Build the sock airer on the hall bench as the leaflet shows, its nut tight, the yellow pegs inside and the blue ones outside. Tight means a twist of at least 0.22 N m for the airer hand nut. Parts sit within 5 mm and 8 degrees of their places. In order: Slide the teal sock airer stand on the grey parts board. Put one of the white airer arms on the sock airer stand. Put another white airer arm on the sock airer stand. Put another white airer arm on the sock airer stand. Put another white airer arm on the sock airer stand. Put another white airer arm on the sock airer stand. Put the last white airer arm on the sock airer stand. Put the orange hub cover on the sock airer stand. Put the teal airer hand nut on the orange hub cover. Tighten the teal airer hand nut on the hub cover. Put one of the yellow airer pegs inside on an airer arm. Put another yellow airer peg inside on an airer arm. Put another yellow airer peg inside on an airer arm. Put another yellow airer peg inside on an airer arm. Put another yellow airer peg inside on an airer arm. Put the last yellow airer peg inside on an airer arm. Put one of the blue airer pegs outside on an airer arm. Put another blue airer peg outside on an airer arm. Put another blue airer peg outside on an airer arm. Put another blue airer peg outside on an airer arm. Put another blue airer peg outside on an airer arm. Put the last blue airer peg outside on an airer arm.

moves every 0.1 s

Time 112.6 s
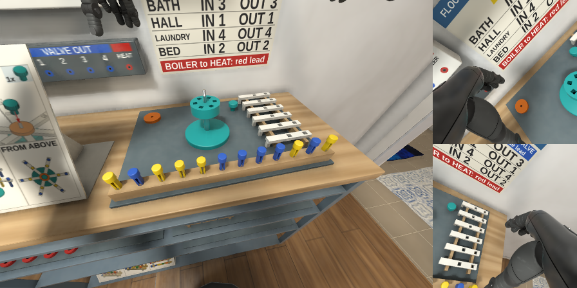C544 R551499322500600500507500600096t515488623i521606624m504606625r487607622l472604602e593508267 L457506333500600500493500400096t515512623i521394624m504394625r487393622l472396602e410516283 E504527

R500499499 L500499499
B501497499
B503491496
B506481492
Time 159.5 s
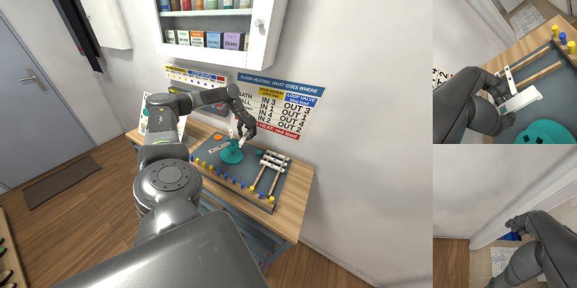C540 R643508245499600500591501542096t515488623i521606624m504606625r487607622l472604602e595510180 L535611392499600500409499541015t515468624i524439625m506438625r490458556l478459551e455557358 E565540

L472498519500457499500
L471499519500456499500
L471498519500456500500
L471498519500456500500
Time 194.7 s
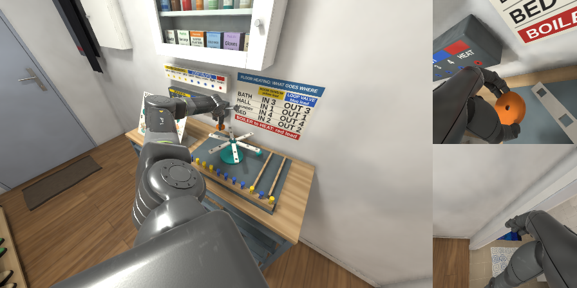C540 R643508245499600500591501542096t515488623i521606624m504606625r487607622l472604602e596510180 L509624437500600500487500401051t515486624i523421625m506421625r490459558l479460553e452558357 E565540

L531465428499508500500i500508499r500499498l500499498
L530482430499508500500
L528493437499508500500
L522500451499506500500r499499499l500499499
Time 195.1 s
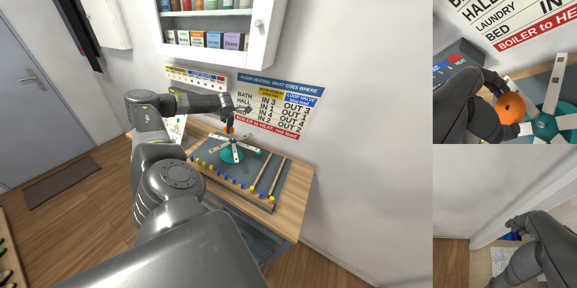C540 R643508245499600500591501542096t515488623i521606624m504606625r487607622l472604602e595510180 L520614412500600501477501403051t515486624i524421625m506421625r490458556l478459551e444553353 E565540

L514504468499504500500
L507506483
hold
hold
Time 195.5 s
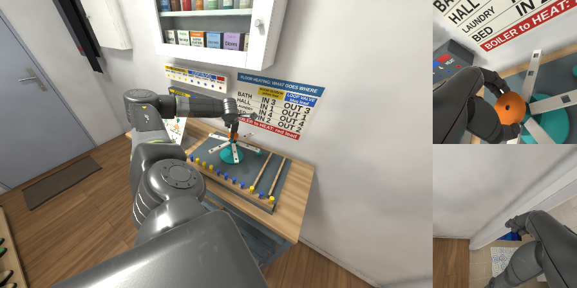C540 R643508245499600500591501542096t515488623i521606624m504606625r487607622l472604602e595509180 L524616404500600501473501404051t515486624i524421625m506421625r490458556l478458551e443552353 E565540

L500499498499500500500
hold
hold
hold
L500499499500500499500
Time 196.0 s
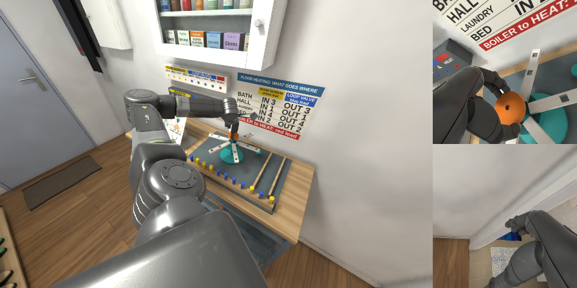C540 R643508245499600500591500542096t515488623i521606624m504606625r487607622l472604602e595509180 L524616403500600500473500404051t515486624i524421625m506421625r490458556l478458551e444552353 E565540

L499499499500500498500
L499501499
L499503498
L500505498
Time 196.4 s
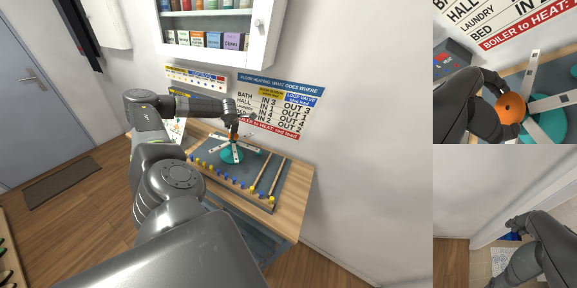C540 R643508245499600500591500542096t515488623i521606624m504606625r487607622l472604602e595510180 L524617404502600499473500404051t515486624i524421625m506421625r490458556l478458551e443552353 E565540

L500505499
L500505499
L500505499
L500505498
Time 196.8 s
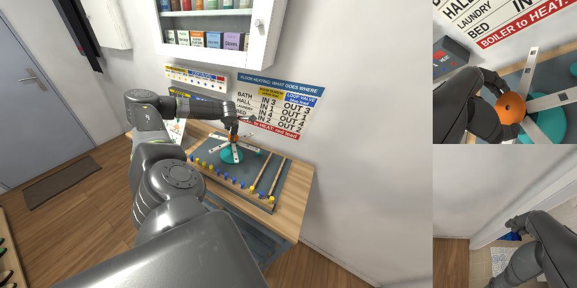C540 R643508245499600500591501542096t515488623i521606624m504606625r487607622l472604602e595510180 L524620404502600499473500404051t515486624i524421625m506421625r490458556l478458551e444552353 E565540

L500505499
L500505499
L500505499
L500504498
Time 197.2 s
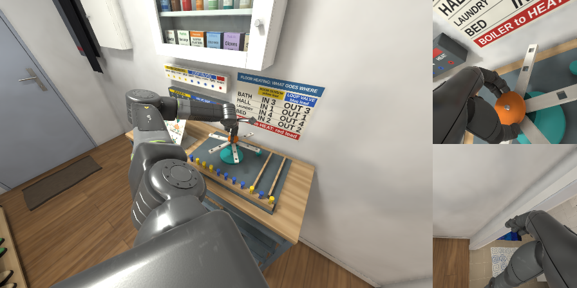C540 R643508245499600500591501542096t515488623i521606624m504606625r487607622l472604602e595510180 L524622404502600499473500404051t515486624i524421625m506421625r490458556l478458551e444553354 E565540

L499504499
hold
L500501499
hold
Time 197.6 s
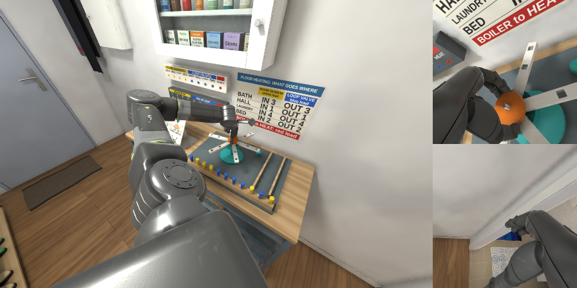C540 R643508245499600500591501542096t515488623i521606624m504606625r487607622l472604602e595510180 L524624404502600499473500404051t515486624i524421625m506421625r490458556l478458551e444553354 E565540

L500499498
hold
Lt500483497i499508499m501508498r500499500
Lt500492499i499504499m500504499
L500499499t500501500i500499500m499500500r500501500
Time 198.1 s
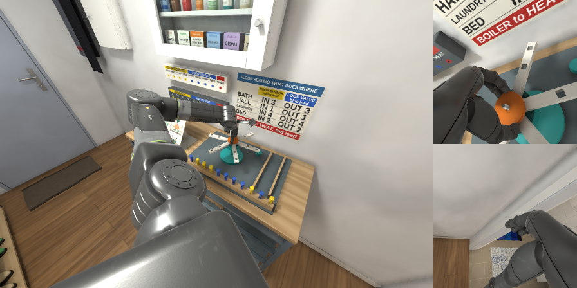C540 R643508245499600500591501542096t515488623i521606624m504606625r487607622l472604602e595510180 L524624403502600499473500404051t514487624i524420625m506420625r490457556l478458551e444553354 E565540

Lm499499500r500501500
Lt500501500i500498500m500498500
Lt500501500i500498500m500498500
Lt500503500i500497500m500496500
Lt501508500i500492500m500491500r500500503l500501501
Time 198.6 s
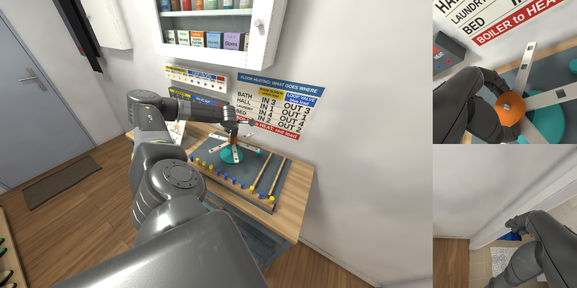C540 R643508245499600500591500542096t515488623i521606624m504606625r487607622l472604602e595510180 L524624404502600499473500404057t514489624i524417625m505418625r490458556l478458551e445553354 E565540

Li500493500m501490500r500501503l501502505
Lt500505500m501491500r500501507l501502504
Lt500501500m501497500r500500505l501501506
Lm500502500r500500503
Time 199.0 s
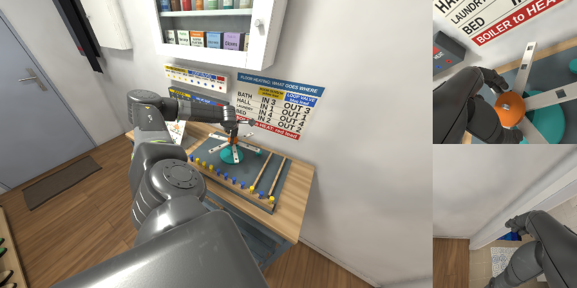C540 R643508245499600500591501542096t515488623i521606624m504606625r487607622l472604602e595510180 L524624404502600499473500404072t515496624i524411625m506407625r490459562l478460555e445553354 E565540

Lm500501500r500501504l500500504
L501495499501499500500t500498500i500501500
L504489499500496500500t500499500i500502500m500501500
L515487499500489500500t500498500r500500501
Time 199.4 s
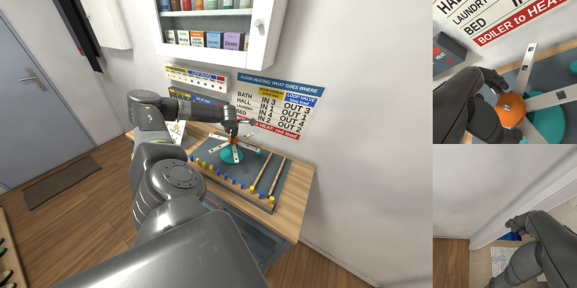C540 R643508245499600500591500542096t515488623i521606624m504606625r487607622l472604602e595510180 L525623404502600500475500403070t515495624i524411625m506409625r490460565l478460559e445553354 E565540

L529489500500479500500t500493500i500504500m500504500r500499500
L543494501500469501500t500497500m500503500e558526521
L554497502500461501500t500497500i500503500m500505500e578529520
L559500502500458501500t500497500i500504500m500505500r500500501e591527514
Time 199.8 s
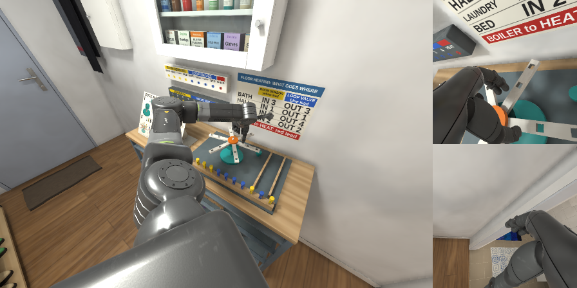C540 R643508245500600500591500542096t515488623i521606624m504606625r487607622l472604602e596510180 L539620404502600500511499401062t515491624i524415625m506413625r490459565l478460559e464562360 E565540

L560505501500457501500i500504500m500505500e600525504
L554517500500460501500t500496500i500504500m500505500
L546533499500465501500t500499500i500501500m500501500
L532544499501474501500t500494500i499504500m500503500r500500498l501500499
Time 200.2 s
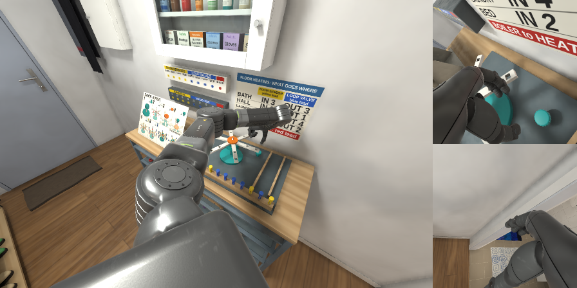C540 R643508245499600500591501542096t515488623i521606624m504606625r487607622l472604602e595510180 L559627405501600499559499420053t515487624i524419625m506418625r490460566l478460559e498571359 E565540

L519546498501485501500t500499500i500501500m500501500r500501500l501501500
L507537499501493501500t500493500i500504500m500504500r500500499l501500499
L501521499t500501500i500499500m500501500r500500501l500500501
L499507499
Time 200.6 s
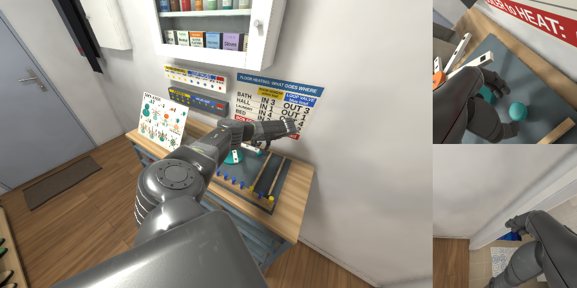C540 R643508245499600500591501542096t515488623i521606624m504606625r487607622l472604602e595510180 L564642405499600499571500429046t515483624i524422625m506421625r490460566l479461559e512578353 E565540

hold
L500499499
hold
hold
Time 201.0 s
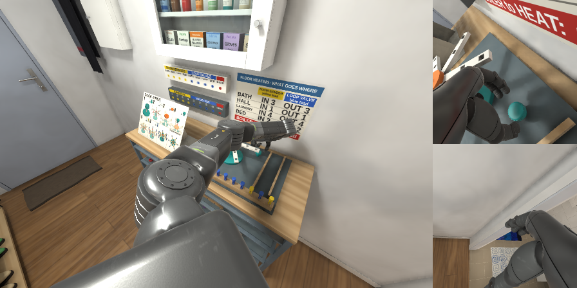C540 R643508245499600500591501542096t515488623i521606624m504606625r487607622l472604602e595510180 L564642405500600500570500429050t515485624i523420625m506420625r490460566l479461560e512579352 E565540

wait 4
L499498499
hold
hold
L499501498
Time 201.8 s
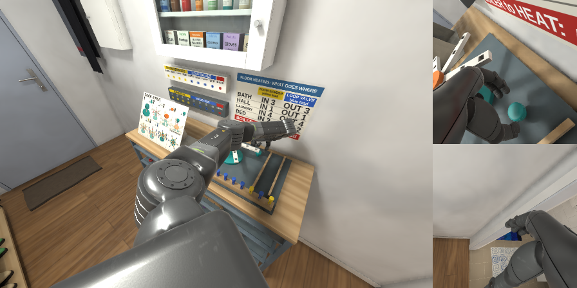C540 R643508245499600500591501542096t515488623i521606624m504606625r487607622l472604602e595510180 L564642405500600500570500429050t515485624i523420625m506420625r490460566l479461560e512579352 E565540

L499505498
L499512498
L499517498
L499516498
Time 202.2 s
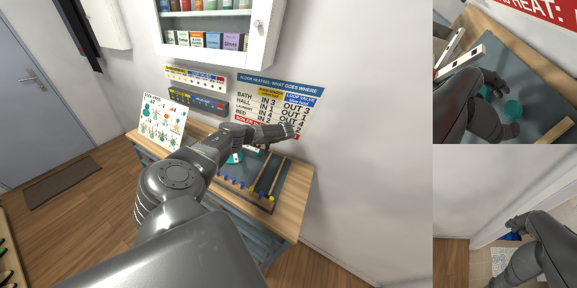C540 R643508245499600500591501542096t515488623i521606624m504606625r487607622l472604602e595510180 L564648405499600500570500429050t515485624i523420625m506420625r490460566l479461560e513581351 E565540

L499511498t500497500i500502500m500502500
Lt500495500i500505500m500505500
L499501498
Lt500496500i500505500m500505500
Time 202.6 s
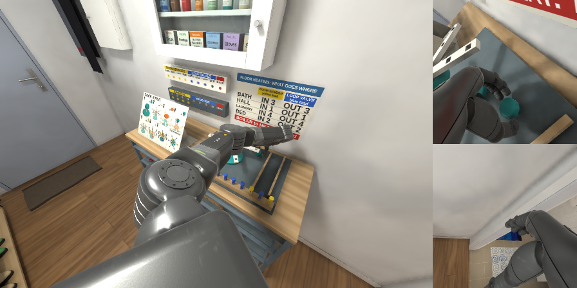C540 R643508245499600500591501542096t515488623i521606624m504606625r487607622l472604602e595510180 L564650405500600500570500429041t515481624i523425625m506425625r490460566l479461560e514582351 E565540

Lt500496500i500504500m500505500
Li500504500
Lt500496500i500504500m500504500
Lt500496500i500504500m500504500
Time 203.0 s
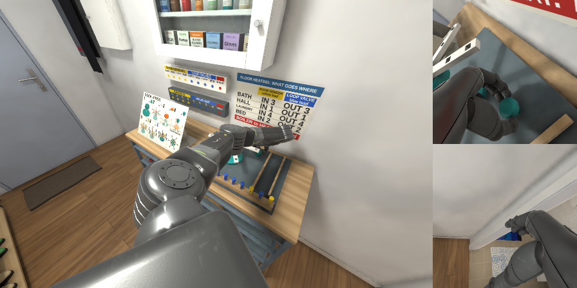C540 R643508245499600500591501542096t515488623i521606624m504606625r487607622l472604602e595510180 L564650405500600500570500429032t515477624i523430625m506430625r490460566l479461560e514582351 E565540

Lt500496500i500504500m500504500
Lt500496500i500504500m500504500
L499497499t500501500i500502500m501500500
L499493499t500496499m500501500r500500499l500500499
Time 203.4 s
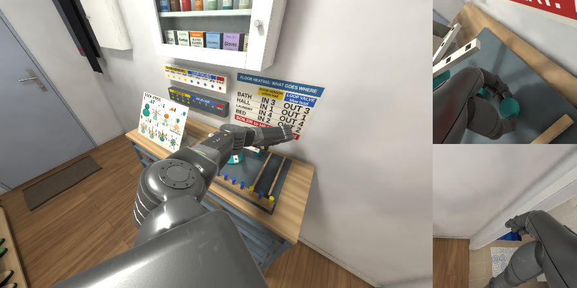C540 R643508245499600500591501542096t515488623i521606624m504606625r487607622l472604602e595510180 L564650405500600500570500429029t515476625i524432625m507432625r490460566l479461560e514582351 E565540

L499485499t500491498i500502499m500503499r500500497l500500498
L495468499t501487497i499504499m499505498l501500497e489483511
L488451498500499499500r500500497e478477517
L469438498500498500500i499506499m500506498r500500497l501499497
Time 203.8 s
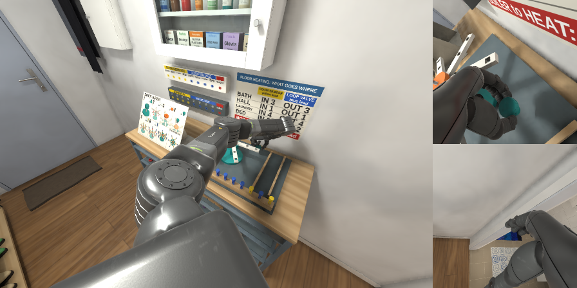C540 R643508245499600500591501542096t515488623i521606624m504606625r487607622l472604602e595509180 L561637405500600500571500429027t515474624i523432625m506432625r490460563l479461557e509576354 E565540

L450434497500496500500r500500497
L434437497500495500500r500500497l500500498
L427446496500495500500r500500497l500500498
L430463496499495500500
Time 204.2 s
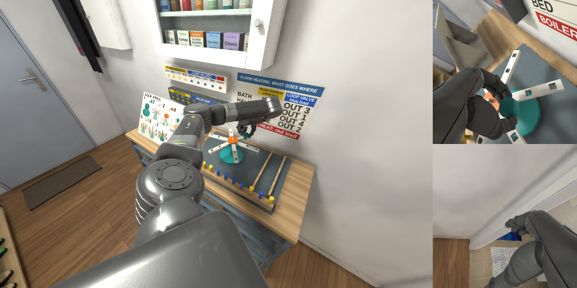C540 R643508245499600500591501542096t515488623i521606624m504606625r487607622l472604602e595509180 L537615404501600501575500434026t515474624i523432625m506433625r490460559l479460554e484567361 E565540

L442480497499496501500r500499497l500499498
L462492497499497501500
L481497498
L493499498r500499499l500499498
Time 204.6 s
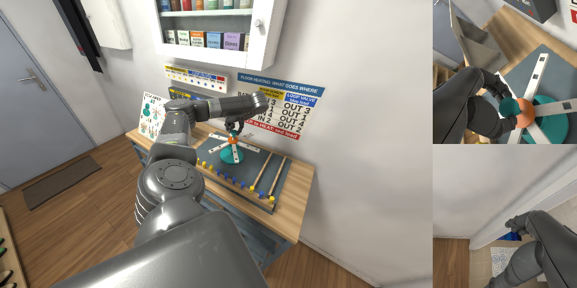C540 R643508245499600500591501542096t515488623i521606624m504606625r487607622l472604602e595510180 L524612404500600500577500436026t515474624i523432625m506433625r490459557l478459552e470563361 E565540

hold
hold
Lr499499499
hold
L499498498501500500500
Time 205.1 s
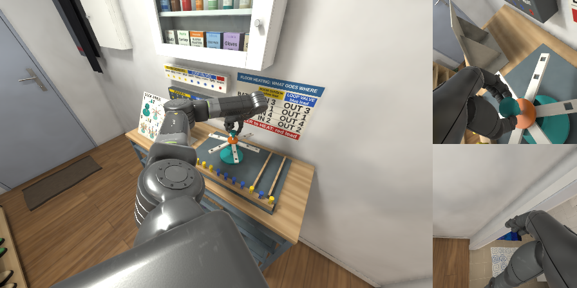C540 R643508245499600500591501542096t515488623i521606624m504606625r487607622l472604602e595510180 L524612404500600500577500436026t515474624i523432625m506433625r490458556l478458551e469563361 E565540

L500499497503500501500
L500501497504500501500
L500503497
L500504498
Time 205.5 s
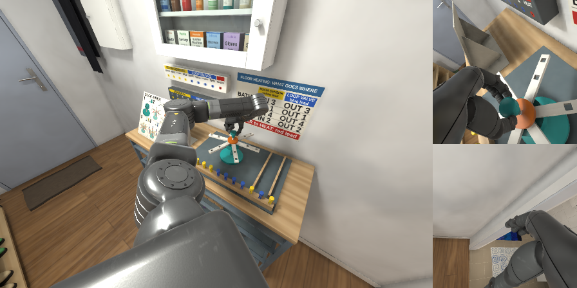C540 R643508245499600500591501542096t515488623i521606624m504606625r487607622l472604602e595510180 L524613403499600503577503436026t515474624i523432625m506433625r490458556l478458551e469564361 E565540

L499505499
L499505499
L499505498
L500503498
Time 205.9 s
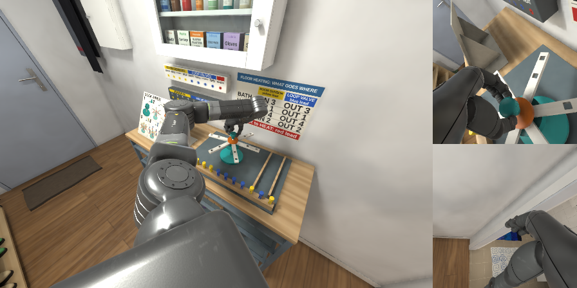C540 R643508245499600500591501542096t515488623i521606624m504606625r487607622l472604602e595510180 L524615403499600503577503436026t515474624i523432625m506433625r490458556l478458551e469564361 E565540

L500502498
hold
hold
L499499499500508500500
L499499499500519500500
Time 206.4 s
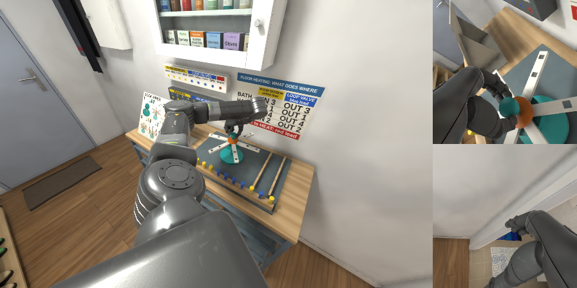C540 R643508245499600500591501542096t515488623i521606624m504606625r487607622l472604602e595510180 L524616403499600503575503434026t516474624i523432625m506433625r490458556l478458551e468564361 E565540

L499500499500538500500
L498500499500553500500
L498500499500563500500
L498500499500565500500
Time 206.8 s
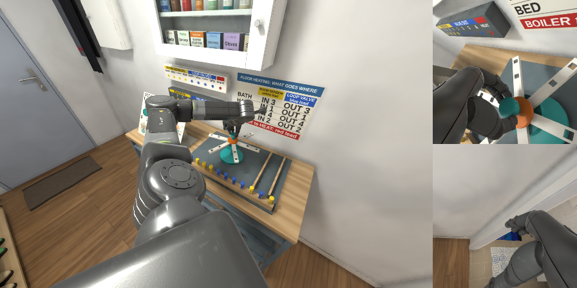C540 R643508245499600500591501542096t515488623i521606624m504606625r487607622l472604602e595510181 L524616404501600503524503403026t516474624i523432625m506433625r490458556l478458551e453558358 E565540

L499500498500561499500e455477480
L499500498500557499500
L499500498500550499500t498490498i499507498r500499500e478480486
L499500498500543499500e490479492
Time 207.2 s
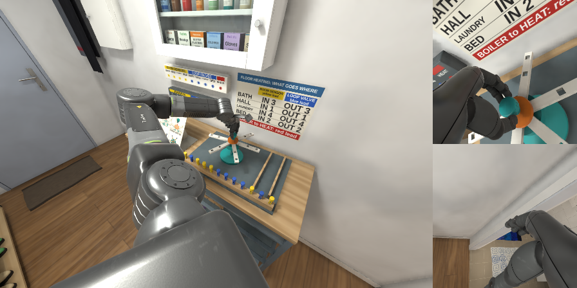C540 R643508245500600500591500542096t515488623i521606624m504606625r487607622l472604602e596510180 L524616403503600501451502413026t516473624i523432625m506433625r490458556l478458551e440550351 E565540

L499500498500536500500
L499499499500533500500
L499500499500533500500
L499500499500533499500
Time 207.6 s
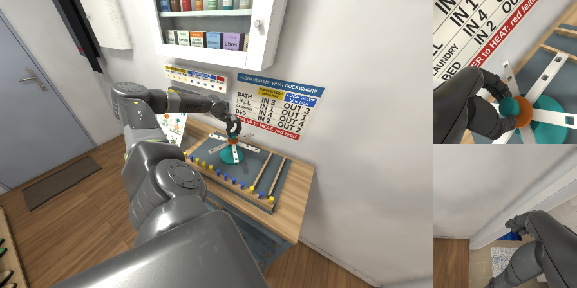C540 R643508245499600500591501542096t515488623i521606624m504606625r487607622l472604602e595510180 L523616404503600500417502444026t515473624i523432625m506432625r490457556l478458551e438547350 E565540

L499500499500534499500
L499500499499534500500
L500500499499539500500
L500500499499546500500
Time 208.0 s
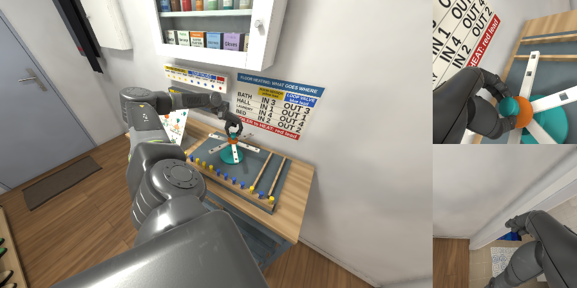C540 R643508245499600500591500542096t515488623i521606624m504606625r487607622l472604602e596510180 L524616404503600499401502486026t515473624i523432625m506432625r490457556l478458551e443552353 E565540

L500499500500554500500
L500500500500560500500
L500500499499559500500t500494499i500505499m500504499
L500500498499546500500t500499500i500501500m500501500
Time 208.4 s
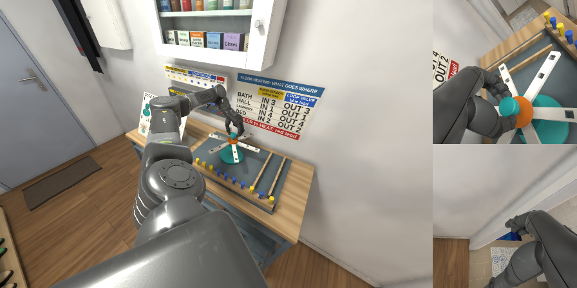C540 R643508245500600500591500542096t515488623i521606624m504606625r487607622l472604602e596510180 L524616404502600498417503556026t515473624i524432625m506432625r490457556l478458551e462561360 E565540

L500499498500530500500t500501500i500499500m500499500
L499499497502513501500t500501500i500498500m500498500
L499499496503500502500t499502500i500498500m500497500
L498499496502489501500t499502500i500497500m500497500
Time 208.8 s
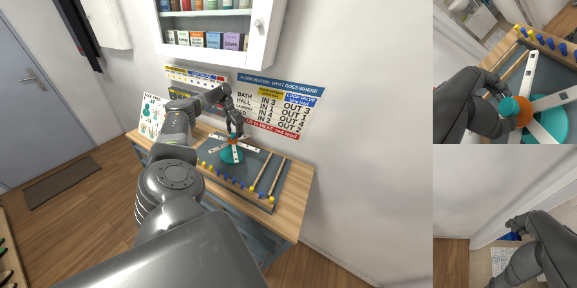C540 R643508245499600500591501542096t515488623i521606624m504606625r487607622l472604602e595510180 L523617404500600499433501574031t515475624i524430625m506430625r490457556l478458551e469563361 E565540

L499498497501478500500t500506500i500495500m500495500r500501502l500501501
L500498499500460500500i500496500r500500504l501502505
L500498499500447500500m500497500r500501505l500501504
L499497498500443500500t500502500r500501503l501502504
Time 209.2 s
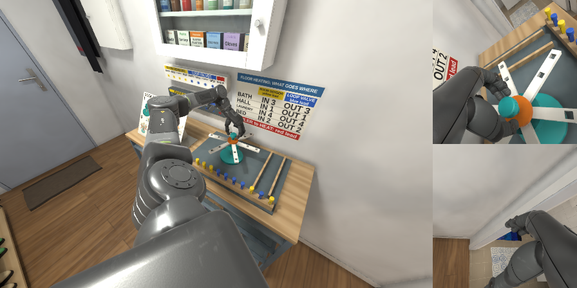C540 R643508245499600500591501542096t515488623i521606624m504606625r487607622l472604602e595510180 L524617404499600500407499538040t515481624i524425625m506425625r490458560l478460554e454558358 E565540

L499497497500445499500r500503504l500501504
L500497498500450499500l501501504e468481484
L501498498501457499500r500502503
L501498499501462499500r500500502
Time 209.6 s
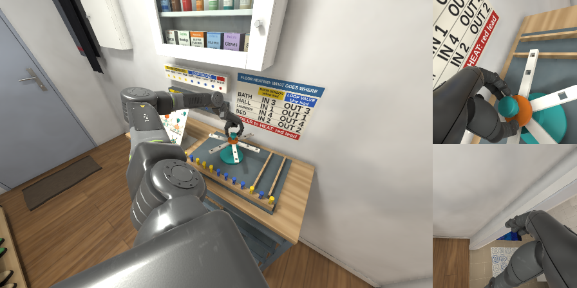C540 R643508245499600500591501542096t515488623i521606624m504606625r487607622l472604602e596510180 L524616404499600500404499472041t515481624i524425625m506425625r490461564l479461558e442550352 E565540

L501499499500464500500l500500501
L501498499500464500500r500499501
L501498498500464500500r500499501
L500498499500463500500
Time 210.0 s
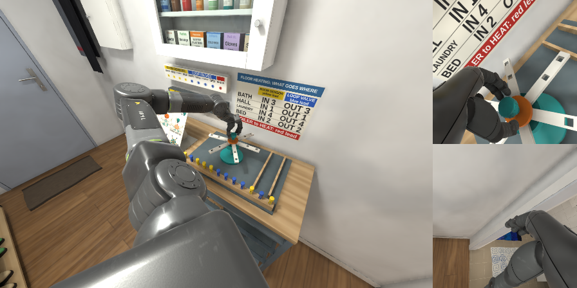C540 R643508245499600500591501542096t515488623i521606624m504606625r487607622l472604602e596510180 L524616403499600499427499432042t515481624i524425625m506425625r490460565l478461559e440547351 E565540

L500498499501459499500r500500501
L500498500501453500500
L501498500501447500500
L501498500500441500500
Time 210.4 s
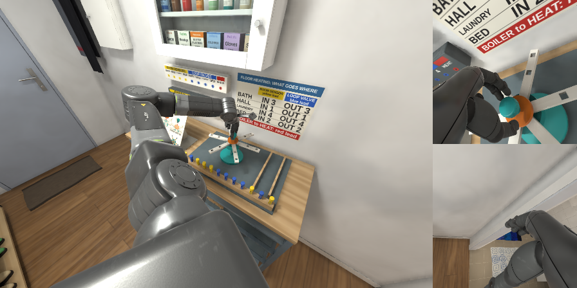C540 R643508245500600500591500542096t515488623i521606624m504606625r487607622l472604602e596510180 L524616404500600500477500403042t515481624i524425625m506425625r490460566l478461559e445551354 E565540

L501499499500437500500
L500499499500435501500
L500499498500438501500t500496500i500503500m500503500
L500499497500452501500t500495500i500505500m500505500e544521509
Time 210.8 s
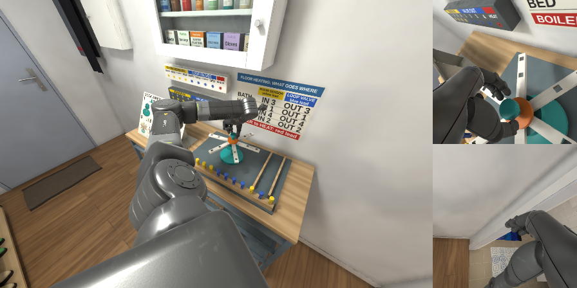C540 R643508245499600500591500542096t515488623i521606624m504606625r487607622l472604602e595510180 L524616404501600500556500417041t515481624i524425625m506425625r490460566l478461559e462564360 E565540

L500498497499468501500t500495500i500505500m500505500
L499498498499484501500t500496500i500505500m500505500
Lt500496500i500505500m500505500
Lt500496500i500505500m500505500
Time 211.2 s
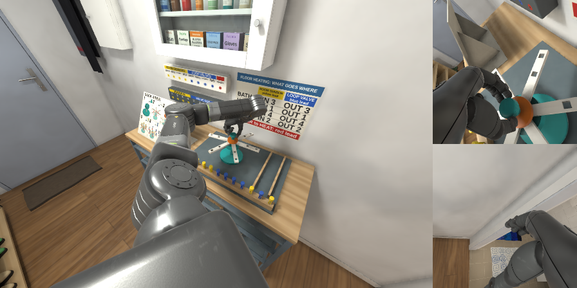C540 R643508245499600500591501542096t515488623i521606624m504606625r487607622l472604602e595509180 L524616404500600500578500437029t515476625i524432625m506432625r490460566l478461559e469567361 E565540

Lt500501500i500505500m500505500
Lt500496499i499502499m500501499r500500499
Lt501491498i499503499m500502498r500500498l501499498
L500499498500502500500t501486497i499504499m500504498r500500497
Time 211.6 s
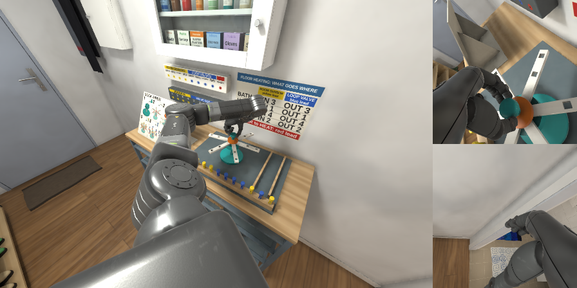C540 R643508245499600500591501542096t515488623i521606624m504606625r487607622l472604602e595509180 L524616404500600500577500437027t515475624i524433625m506433625r490460565l479461558e469567361 E565540

L499498498500509500500r500500497l501500497
L499498499501520500500i499506498m500506498r500500497l500500498
L499499499500538500500i499507498r500500497l500500498
L499499499500554499500r500500497l500500498
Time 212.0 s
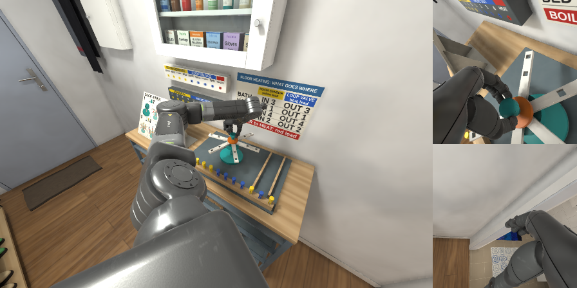C540 R643508245499600500591501542096t515488623i521606624m504606625r487607622l472604602e595509180 L524616404500600500552500414026t515474624i523433625m506434625r490460561l479460556e463564360 E565540

L499499499500563499500
L499499498500565500500i500506499m500505499r500499497l501499498
L500499498500562500500
L500499498500558499500t499488497r500499497l500499498
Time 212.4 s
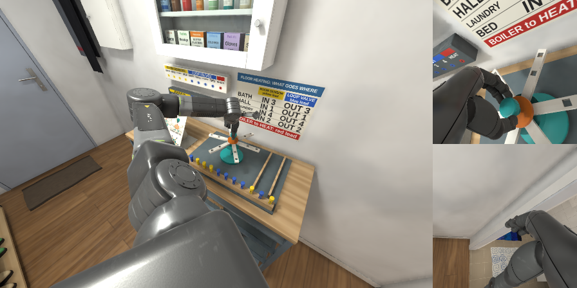C540 R643508245499600500591500542096t515488623i521606624m504606625r487607622l472604602e596509181 L524616404499600500472499404026t516474624i524433626m506433625r490459559l479459553e446552354 E565540

L500499498500552499500
L500499498500544499500
L500499498500538499500t500489497r499499499l500499498
L500499499500537499500
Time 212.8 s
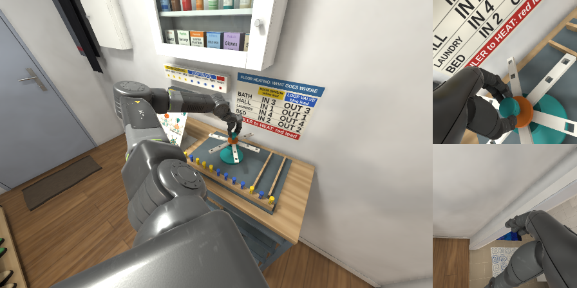C540 R643508245499600500591501542096t515488623i521606624m504606625r487607622l472604602e595510180 L524616403499600500424500435026t515474624i524433626m506433625r490459557l478459551e440546350 E565540

L499499499500537499500
L500499499500536500500t500490498r500498499
L500499498500537500500
L500499498499541500500
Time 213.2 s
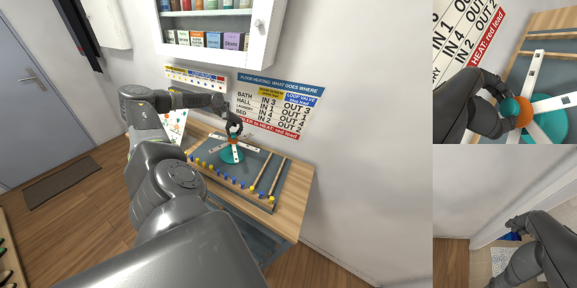C540 R643508245499600500591501542096t515488623i521606624m504606625r487607622l472604602e595510180 L524616404500600500403500478026t515474624i524433626m506433625r490457556l478458551e441549352 E565540

L500499498499547500500
L500499499500553500500
L500499499501559500500
L499499498500559500500t501492499i499505499m500504499e559527518
